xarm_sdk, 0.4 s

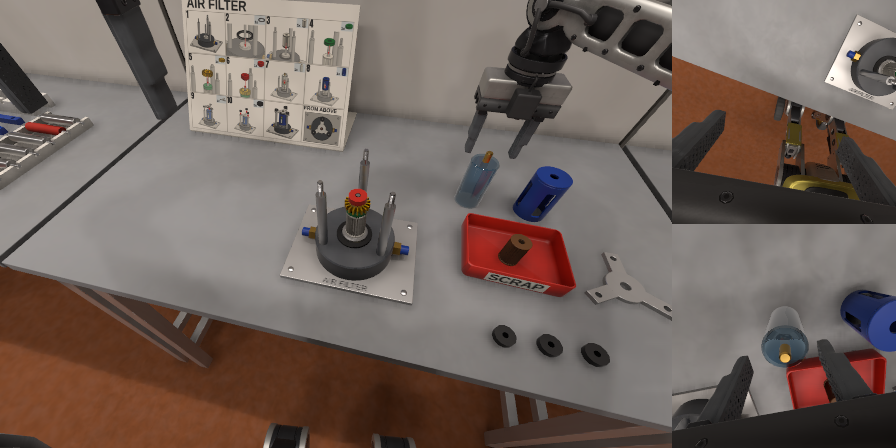R 565 -231 130, 0 0 -100, -14 -99 0, 64. L 331 229 314, 0 0 -100, 0 -100 0, 110. Base. Head 5 50. Camera 117 7 428, 64 6 -77, 9 -100 0
right.set_servo_cartesian([564.7, -230.9, 130.4, -179.9, 0.1, -8.2])
right.set_gripper_position(494)
left.set_servo_cartesian([331.4, 229.4, 313.6, 180.0, 0.0, 0.0])
left.set_gripper_position(850)
base.move(0.0, 0.0, 0.0)
head.move(4.9, 50.0)

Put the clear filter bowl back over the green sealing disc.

right.set_servo_cartesian([561.9, -231.6, 109.3, -179.8, 0.1, -8.3])
left.set_servo_cartesian([331.4, 229.5, 313.9, 179.9, 0.0, 0.0])
head.move(4.9, 49.9)
